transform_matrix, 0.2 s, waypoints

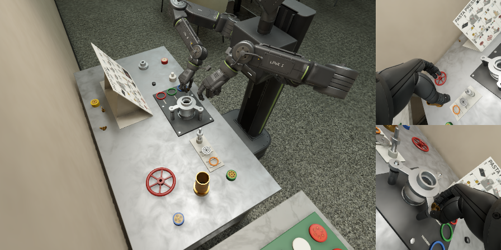R 420 -82 111, 0 0 -100, 97 24 0, 8, tips 15 28 104, 20 48 106, 5 49 104, -9 36 47, -18 35 43. L 473 194 336, 0 0 -100, -98 19 0, 50, tips 13 -8 105, 20 -71 105, 5 -71 105, -8 -34 56, -18 -33 51. Base. Camera 831 656 916, -29 -52 -80, -87 49 0
right matrix: -0.236 0.972 -0.002 0.420 0.972 0.236 0.003 -0.082 0.003 -0.001 -1.000 0.111; gripper: 0.008; thumb: 0.015 0.028 0.104; index: 0.020 0.048 0.106; middle: 0.005 0.049 0.104; ring: -0.009 0.036 0.047; little: -0.018 0.035 0.043
left matrix: -0.193 -0.981 -0.001 0.473 -0.981 0.193 0.001 0.194 -0.001 0.001 -1.000 0.336; gripper: 0.050; thumb: 0.013 -0.008 0.105; index: 0.020 -0.071 0.105; middle: 0.005 -0.071 0.105; ring: -0.008 -0.034 0.056; little: -0.018 -0.033 0.051
base: 0.000 0.000 0.000

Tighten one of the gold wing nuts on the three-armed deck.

right matrix: -0.007 1.000 -0.007 0.420 1.000 0.007 -0.005 -0.085 -0.005 -0.008 -1.000 0.110; gripper: 0.000; thumb: 0.015 0.046 0.097; index: 0.017 0.034 0.100; middle: 0.005 0.040 0.100
left matrix: -0.193 -0.981 -0.001 0.473 -0.981 0.193 0.003 0.193 -0.003 0.001 -1.000 0.336
